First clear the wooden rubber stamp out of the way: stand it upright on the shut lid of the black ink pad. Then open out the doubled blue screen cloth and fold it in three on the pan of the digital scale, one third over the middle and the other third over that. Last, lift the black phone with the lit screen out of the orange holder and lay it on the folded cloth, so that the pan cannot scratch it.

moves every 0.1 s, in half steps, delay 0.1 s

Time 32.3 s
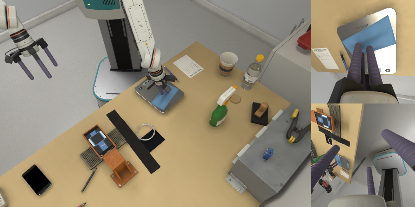C557 R378692410529591469405521476116e288631497 L507738418523597504426520436017e469596468

Le534496496
Le534496496
Le535498497
Le535498497
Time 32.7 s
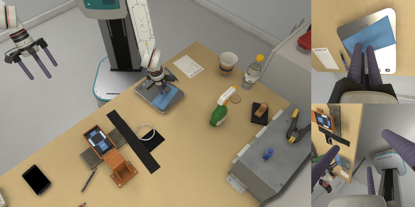C557 R378693410529591469405522476116e288631497 L507738418523597504426520436017e477594468

L500500503499498498497e525502497
L496502505500488490500e481512491
L493504510500480480496
L491504511501476474500
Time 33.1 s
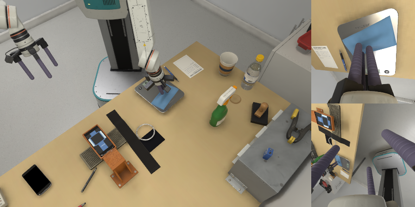C557 R378692410528591469405521476116e288631497 L506738418528596506432524431012e477594468

L494504512503476476500e420538488
L495504511500478480500e447534488
L499506508500482483500e467528489
L499510506500490490500e488524487
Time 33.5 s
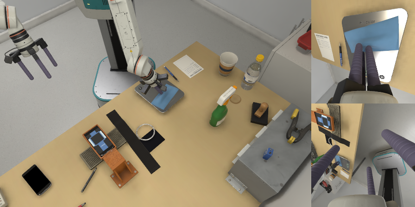C557 R378693410529591469405522476116e288631497 L504740420542590513450535421012e460601466

L501514504501496494503e503518488
L504516502500500497503e511516485
L504516499501500502500e517512486
L503510500503498508500e531506485
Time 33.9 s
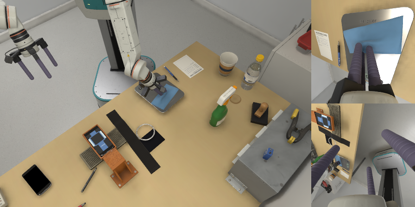C557 R378692410529590469405522476116e288631497 L505743420545588515453538420015e461605464

L502504503508498511500e550502484
L505506504513496518500
L505506504516494523503
L505506504517494520500
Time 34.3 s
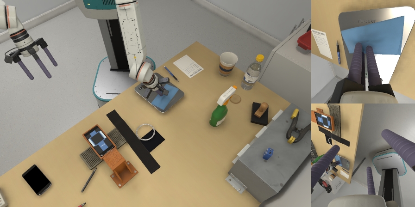C557 R378693410529590469405522476116e288631497 L505744421534591524451539422015e475604461

L504504502512496516511
L505504504504498512500
L506504505499500508509
L506502505495500506500
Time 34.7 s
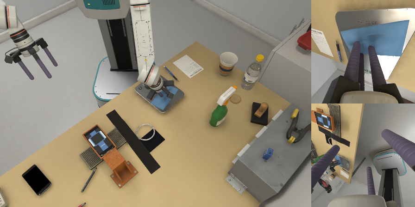C557 R378693410529591469405522476116e288631497 L506743421525593529449538423034e484604460

L506504505495500506509
L508502504495500506500
L508504504
L505502504497500502500
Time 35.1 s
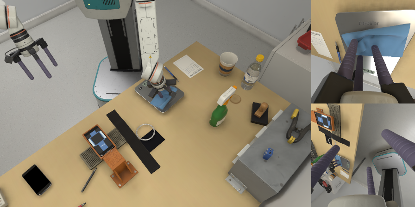C557 R378693410529591469405522476116e288631497 L507744421521594525448533421042e487603461

L502502503
hold
hold
L502502506500500500510
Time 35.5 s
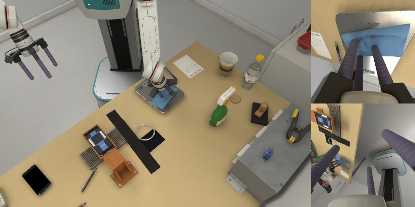C557 R378693410529591469405522476116e288631497 L507744421520595524448531421042e488602461

L503500510498500501520
L504500512
L503502510500500503511
L503502510
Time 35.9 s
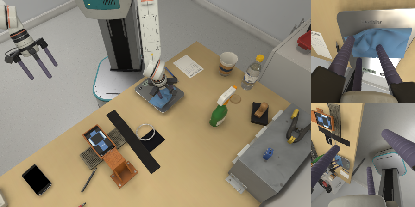C557 R378692410529591469405522476116e288631497 L507743422519595524447530421072e490601463

L501502512498500501510
L501502512498500501500
L503502510
L503502508500500500500
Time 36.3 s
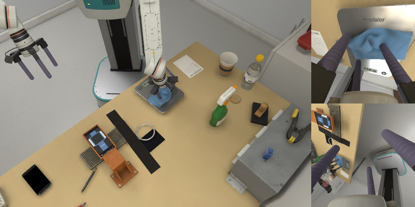C557 R378693410529591469405522476116e288631497 L507743424517596523447529420082e491600463

hold
hold
L502496503494502495500
L502490503486502490495
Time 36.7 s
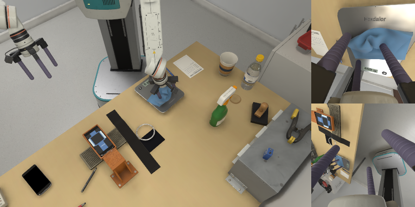C557 R378693410529591469405521476116e288631497 L508743424518596521447528420082e490599464

L498482504481502491500
L494472502480504497488
L493470497486510508500
L494472492492518516495
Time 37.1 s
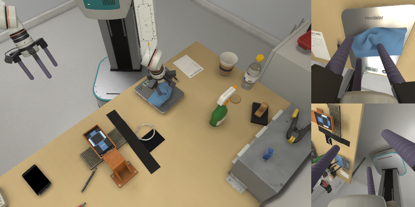C557 R378692410529590469405522476116e288631497 L506738424520598508444518419068e486592470

L498482487496524518500
L500490486499530516494
L498492487499534513500
L498492487498534511496
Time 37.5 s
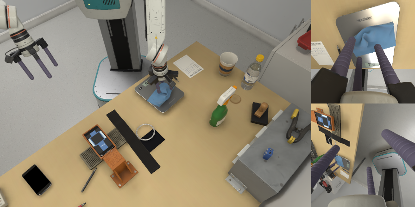C557 R378693410529591469405522476116e288631497 L506735421510600503426509434057e500589474

L498492487497534512500
L498492487498532514497
L499494488500524510500e555516505
L500496493499516506500e536514502
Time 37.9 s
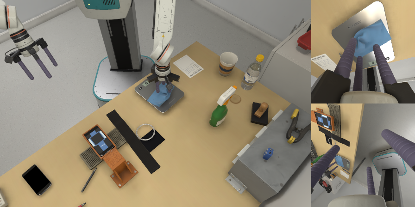C557 R378692410529591469405522476116e288631497 L505734418502600500413502451050e511591476

L499498498500508503500
hold
hold
L501498502
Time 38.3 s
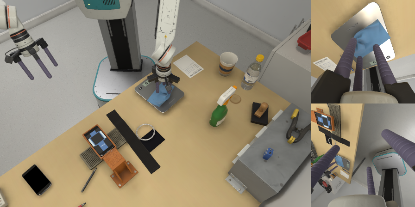C557 R378693410529591469405522476116e288631497 L505734417500600500410500456050e515592477

L500500503500500500484
L486508508500498500500
L470518514500494500461
L461528518498492501500
L460532519497490500500
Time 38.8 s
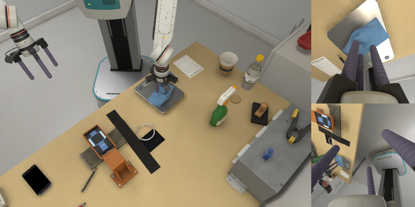C557 R378692410529591469405521476116e288631497 L502736418500600500411500454020e513592475

L475532510498494497500
L494528502498498497500
L504522499
L506516501
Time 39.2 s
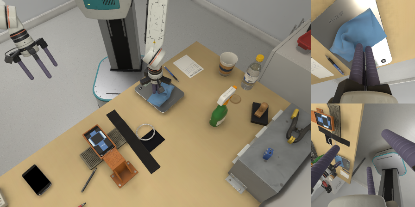C557 R378693410529591469405522476116e288631497 L496744420502600499414501450011e504595470

L503508500
hold
hold
hold
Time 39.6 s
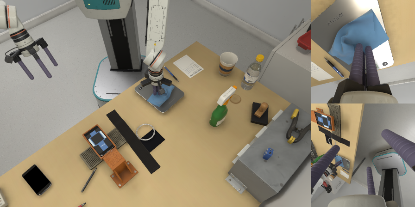C557 R378692410529591469405521476116e288631497 L497745420501600499414501450011e505596469

L504500502499500498511
L507500500500500500522
L509502499
L510502500500500500524
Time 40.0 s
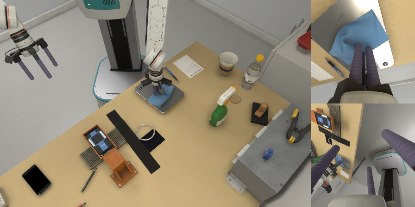C557 R378693410529591469405522476116e288631497 L498745420501600499413501450031e506596469

L508500501
L508502501500500500512
L510502500
L508502501500500500511
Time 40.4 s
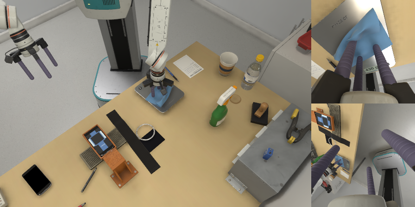C557 R378693410529591469405522476116e288631497 L499745419501600499413500450056e507596470

L510500500
L507500500
L506500501
hold
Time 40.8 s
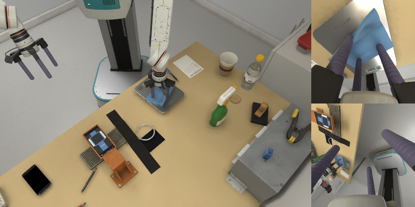C557 R378693410529591469405522476116e288631497 L500745419501600499413500450066e509596470

hold
L506500501500500500510
L507500500500500500520
L508500501
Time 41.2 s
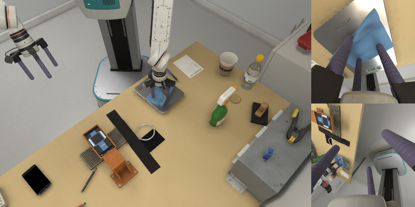C557 R378693410529591469405522476116e288631497 L501745419500600499413500450066e509597470

L508500501499500498525
L508500501
L506500501500500500510
L508500501
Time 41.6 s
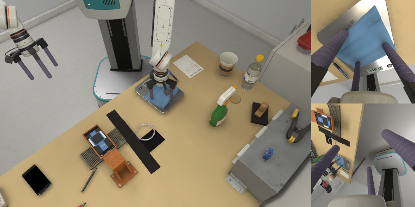C557 R378692410529591469405522476116e288631497 L502745419501600499413500450096e510597470

L508500501499500498510
L507500500
L506500501
hold
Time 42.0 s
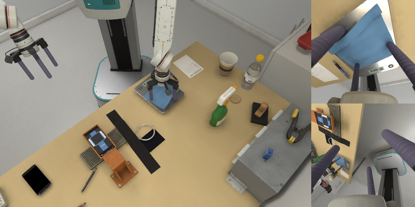C557 R378692410529591469405522476116e288631497 L504745419501600499413500450116e511597470

hold
hold
L503486500499500498497
L502472499500500500490
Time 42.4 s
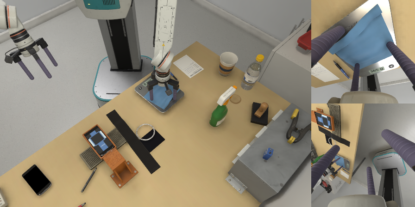C557 R378693410529591469405522476116e288631497 L504745419501600499413500450116e511596471

L504464495500504500490e513490515
L508464494500508500490e520494515
L509468491501510502464
L509476491501508502500
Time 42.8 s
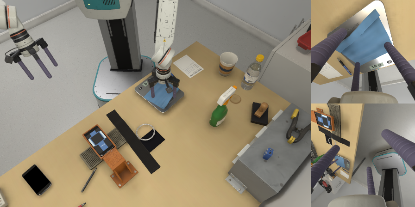C557 R378692410529591469405522476116e288631497 L505737417500600499412500453100e515593475

L507486495500504500500
hold
hold
hold
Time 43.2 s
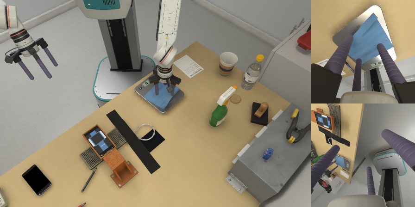C557 R378693410529591469405521476116e288631497 L506735416500600500410500456070e516593476

hold
hold
L498500501
hold
hold
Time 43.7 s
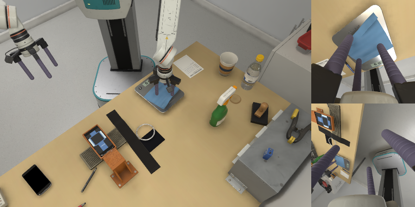C557 R378693410529591469405521476116e288631497 L506735416500600500410500456070e516593476

hold
L500514507500504500473
L498530511500508500460
L497534510500508500500
L499530506
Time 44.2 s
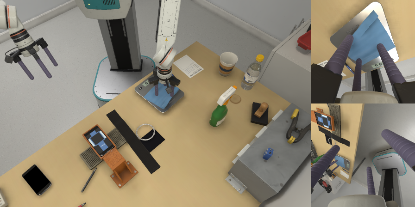C557 R378692410529591469405521476116e288631497 L506739417500600500409500459063e516595474

L502524503499502498500
L503520500
hold
L501502502499500498512
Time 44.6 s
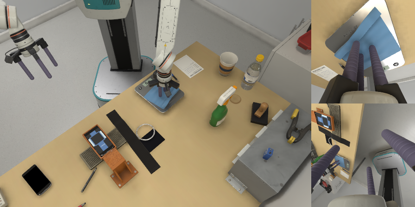C557 R378693410529591469405521476116e288631497 L506745418501600500408501461030e515598471

L504502499
L506500498500500500523
L507500495
L507500495500500500512
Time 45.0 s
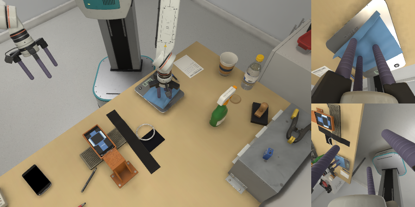C557 R378693410529591469405522476116e288631497 L507745417501600500408501461054e515599470

L508500497
L508500497500500500512
L508500494
L507500495499500498512
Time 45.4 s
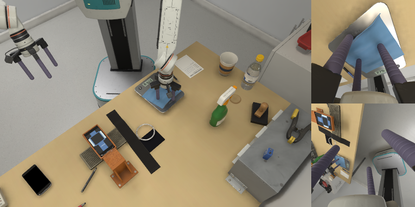C557 R378693410529591469405522476116e288631497 L508745416501600500408501461077e516599470

L507500495
L507500495500500500512
L508500494
L509500496497500500512
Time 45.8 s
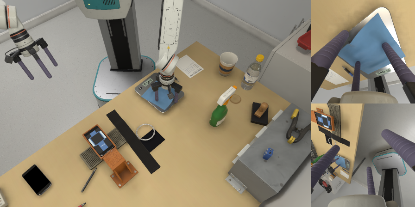C557 R378693410529591469405522476116e288631497 L509745414501600500408501461100e518600470

L508500497
L506500498
hold
L503498500
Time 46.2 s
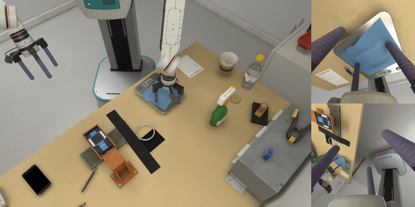C557 R378692410529591469405521476116e288631497 L511745413500600499408500461112e518600470

L501484502
L500468503499498498497
L493464510500490500500
L488468518500482500493e490480514
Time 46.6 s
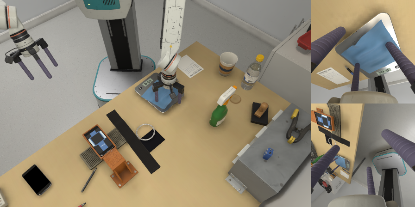C557 R378693410529591469405521476116e288631497 L511742413501600499408500460112e518598472

L483470524500474500500
L478470528501470502497
L478470531501468502500
L479470530501470502500
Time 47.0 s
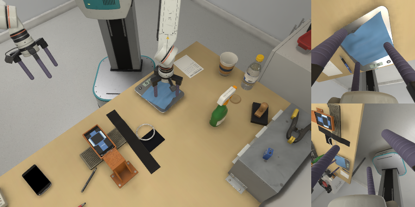C557 R378693410529591469405521476116e288631497 L507734419500600499419500441102e512590478

L485476523501478502500
L489484515501486502500
L496492508502492499500
L500498503502498499497
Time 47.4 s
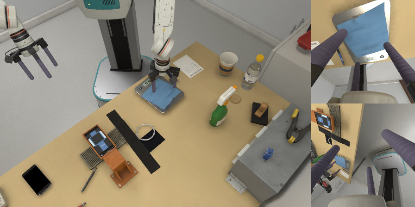C557 R378692410529591469405521476116e288631497 L503730423500600500429500430102e508586481

L501500502500500500497
hold
hold
hold
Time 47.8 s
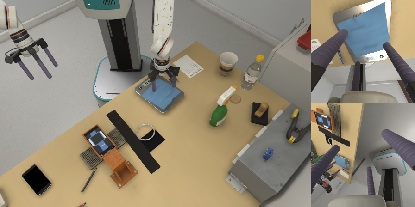C557 R378693410529591469405521476116e288631497 L504730423500600500429500429099e508586480

hold
L498512497500494500491
L495528493500488500474
L494542492500482500500
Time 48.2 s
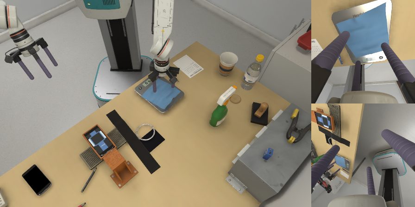C557 R378692410529591469405521476116e288631497 L503733422500600500433500426075e507588478

L493548490498480501496
L495540493498486501500
L499530498500494500500
L500522500500498500500
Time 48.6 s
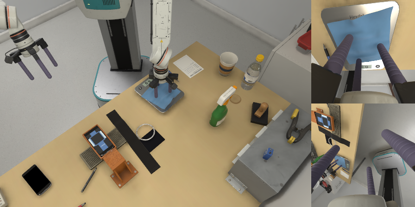C557 R378693410529591469405521476116e288631497 L502743420500600501441500419071e504594471

L500518500
L501510502
L500502503498500501503
L497500500498504501500
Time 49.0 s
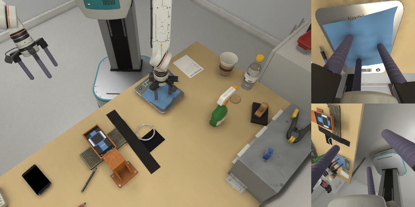C557 R378692410529591469405521476116e288631497 L502745420500600500441500419071e504596469

L492500496500510500510
L489500491500516500500
L489500491500518500503
L490500493500516500500
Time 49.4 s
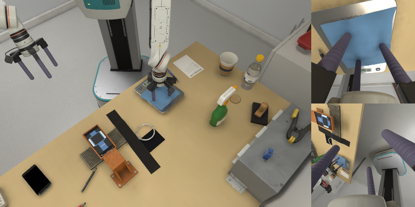C557 R378693410529591469405522476116e288631497 L500745418500600500433500426084e504596468

L492500496500512500500
hold
L500500500
hold
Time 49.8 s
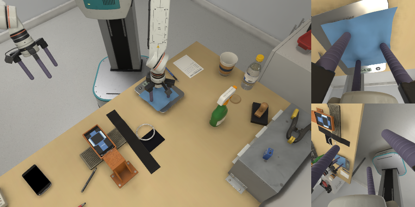C557 R378693410529591469405522476116e288631497 L498745417500600500429500430084e504597468

hold
L501488502e511498505
L501476502e511492512
L501474502e504488512
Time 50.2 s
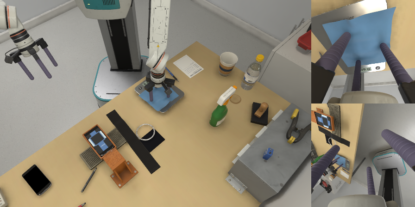C557 R378693410529591469405522476116e288631497 L498743417500600500429500429084e505595470

L500478503500500500494
L494486495504500495500
L485492486512500489481
L476496477517500483500
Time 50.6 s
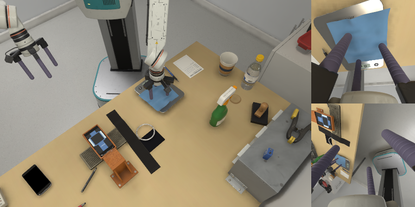C557 R378692410529591469405521476116e288631497 L498740416503600502429504430073e504594470

L469496471522500479487
L465494468523500476500
L467492467523500476488
L469496471523500476500
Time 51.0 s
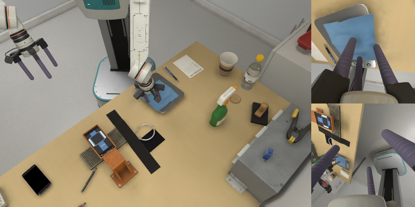C557 R378693410529591469405521476116e288631497 L490739408521596521432530433041e483603460

L473504475523500476500
L480522482521500478500
L490534490519500482500
L500536500512500489500
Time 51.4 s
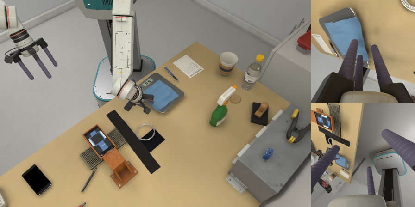C557 R378693410529591469405522476116e288631498 L485742404534587535438549438040e473615454

L505530504
L506514505
L502502503
hold
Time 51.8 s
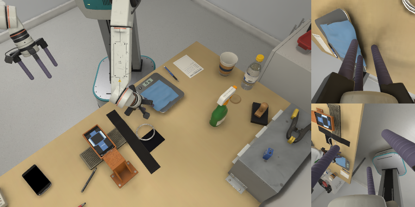C557 R378692410529591469405522476116e288631498 L485747404537585538440553440040e470624451

L501500502
hold
hold
hold
L504498502
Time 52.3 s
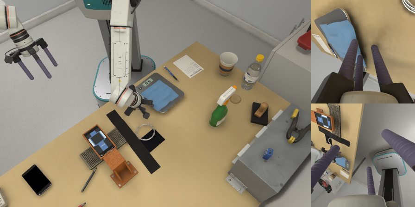C557 R378693410529591469405522476116e288631498 L485747404537585538440553440040e470624451

L504498502
hold
hold
L507498507
L511498512499502498500
